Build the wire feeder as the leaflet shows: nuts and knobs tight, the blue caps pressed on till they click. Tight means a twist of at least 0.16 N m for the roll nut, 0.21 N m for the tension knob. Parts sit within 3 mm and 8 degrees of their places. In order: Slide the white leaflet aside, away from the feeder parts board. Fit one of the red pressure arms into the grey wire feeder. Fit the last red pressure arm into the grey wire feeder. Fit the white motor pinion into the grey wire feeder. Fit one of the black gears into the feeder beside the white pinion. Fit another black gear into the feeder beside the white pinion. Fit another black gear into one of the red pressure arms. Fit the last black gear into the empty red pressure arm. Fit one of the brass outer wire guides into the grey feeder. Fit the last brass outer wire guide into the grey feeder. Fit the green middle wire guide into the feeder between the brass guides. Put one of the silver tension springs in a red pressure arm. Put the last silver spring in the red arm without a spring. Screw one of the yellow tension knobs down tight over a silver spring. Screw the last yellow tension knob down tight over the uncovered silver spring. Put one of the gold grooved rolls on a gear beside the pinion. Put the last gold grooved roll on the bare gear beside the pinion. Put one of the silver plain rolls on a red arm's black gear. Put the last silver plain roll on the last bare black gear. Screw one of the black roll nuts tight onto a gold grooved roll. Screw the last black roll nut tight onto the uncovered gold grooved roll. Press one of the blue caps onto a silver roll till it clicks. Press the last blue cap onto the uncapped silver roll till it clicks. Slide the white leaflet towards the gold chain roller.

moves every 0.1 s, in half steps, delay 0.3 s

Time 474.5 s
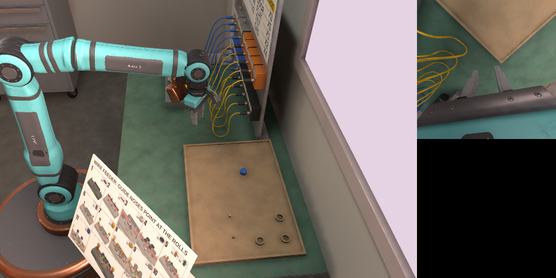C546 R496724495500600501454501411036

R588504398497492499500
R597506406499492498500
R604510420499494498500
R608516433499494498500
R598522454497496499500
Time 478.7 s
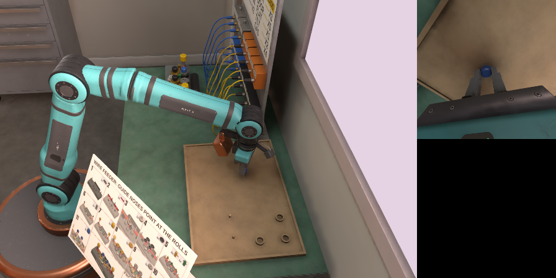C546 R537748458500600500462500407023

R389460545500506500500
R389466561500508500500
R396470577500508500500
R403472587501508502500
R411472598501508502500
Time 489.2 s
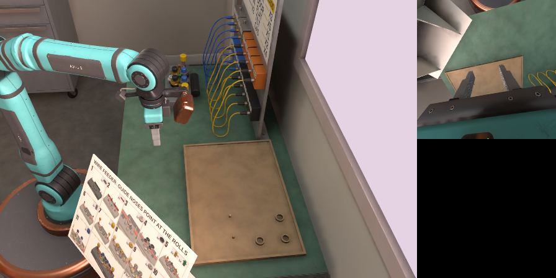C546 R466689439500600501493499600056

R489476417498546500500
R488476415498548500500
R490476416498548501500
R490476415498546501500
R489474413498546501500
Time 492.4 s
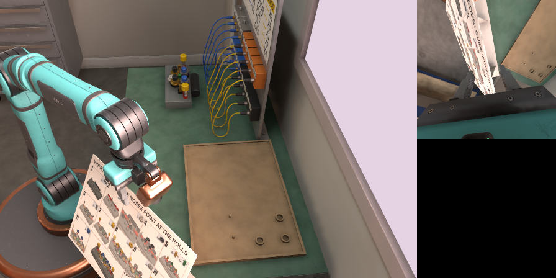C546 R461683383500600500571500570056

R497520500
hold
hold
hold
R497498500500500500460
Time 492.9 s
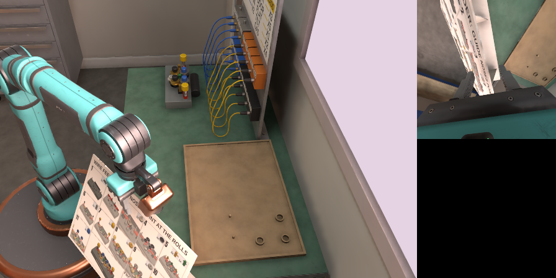C546 R461693383500600500571500570056

R497498500500500500460
R497498500500500500465
hold
hold
hold
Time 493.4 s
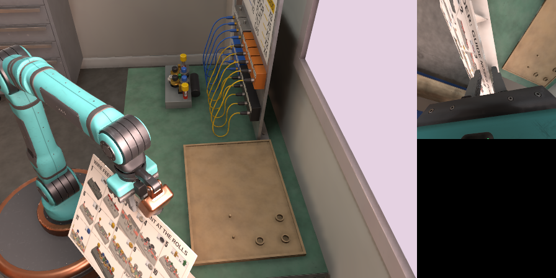C546 R461693383500600500571500570015

R497496503501500499496
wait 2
R499498504501504499500
R500498508501508499500
R503498514501514499500
R505496518501520499500
R505496524501526499500
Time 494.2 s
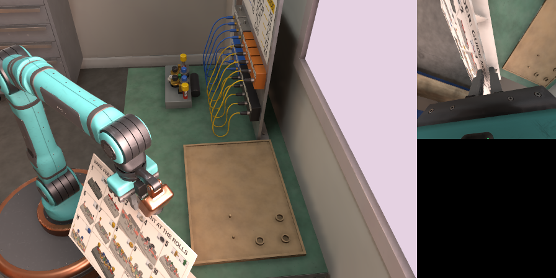C546 R461693383500600500572500570014

R508496531501532498500
R509498540501538498500
R511498547501542498500
R510496556501544498500
R510496562501544498500
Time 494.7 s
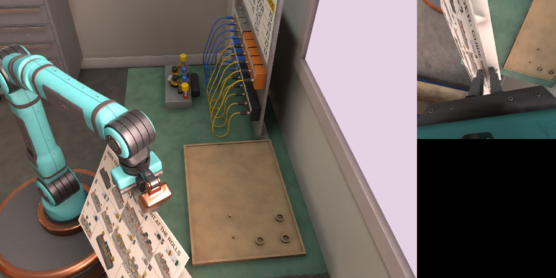C546 R462693388499600500583501555014

R510498572501542498500
R508498577501538498500
R506496587499532498500
R505496594498526498500
R505498596500516498500
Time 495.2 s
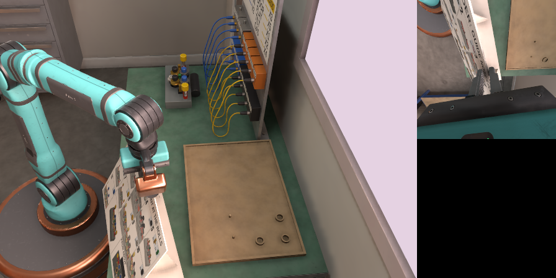C546 R465693401499600500597501525014

R505496594501510496500
R504498587
R504496579
R502498566
R503498553
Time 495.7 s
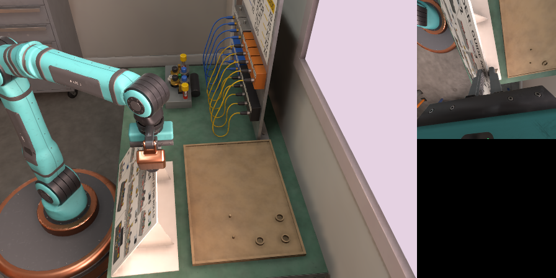C546 R467693421499600500599501510014

R500498540
R499496528
R498496518
hold
hold
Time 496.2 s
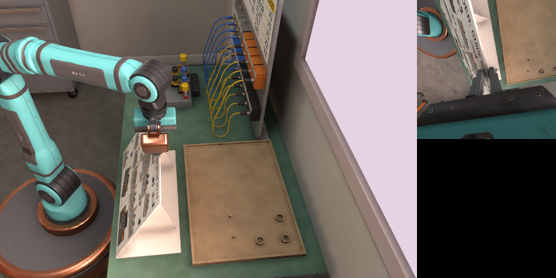C546 R468693434499600500600501510014

hold
R498498500500500498531
hold
hold
hold
R496494502500500500540
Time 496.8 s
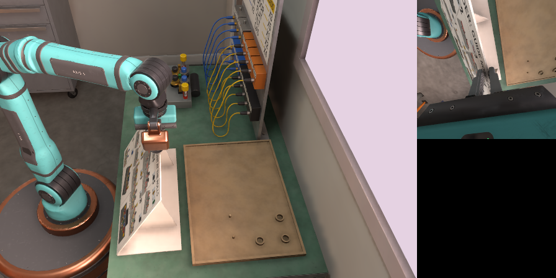C546 R468693435500600500600500510022

R496480502500500500540
R498460502500500500540
R498430502500500500525
R494408501
R481398506
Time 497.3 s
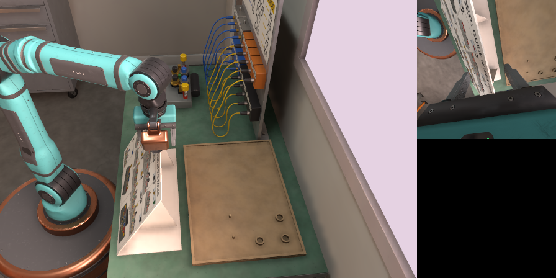C546 R468692435500600500600500510085

R460406514
R431432527
R408456537
R404476541
R414486536
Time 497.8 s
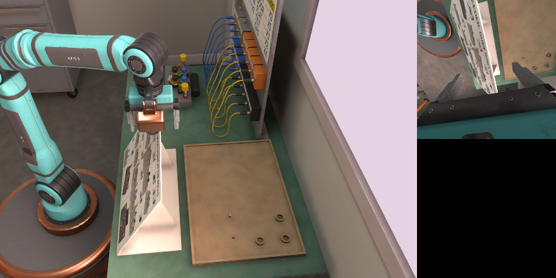C546 R466674436500600500600500510110

R437490526
R456494518
R475496510
R487498505
hold
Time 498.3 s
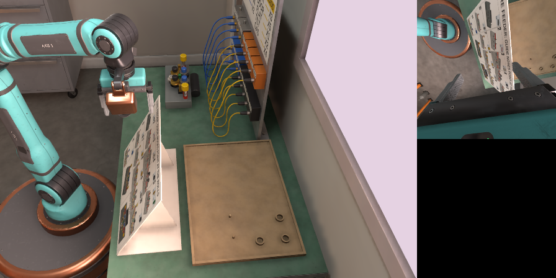C546 R448668444500600500600500510110

hold
hold
hold
hold
hold
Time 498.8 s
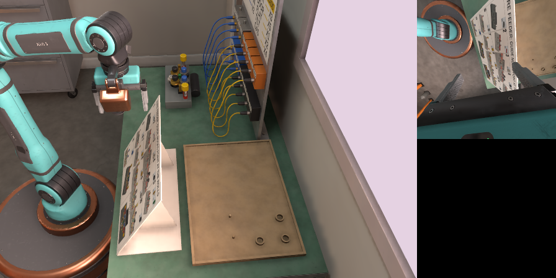C546 R445668445500600500600500510110

hold
hold
hold
hold
hold
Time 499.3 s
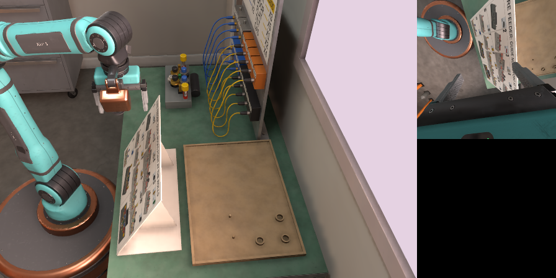C546 R445668445500600500600500510110

done
